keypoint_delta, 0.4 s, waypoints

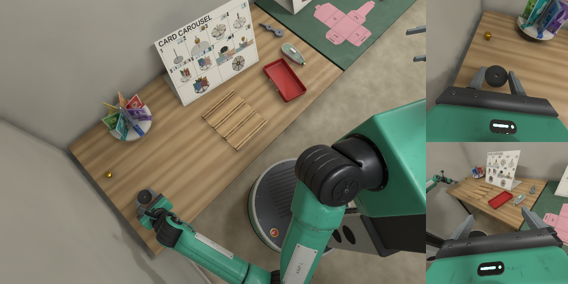R 711 730 612, -94 35 5, 7 5 100, 110. L -252 938 108, -58 58 57, 70 0 72, 53. Base. Camera 1767, 0 95 32, 100 0 0

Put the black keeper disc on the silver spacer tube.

R500500500 L466443625507498499514499520 B500500500
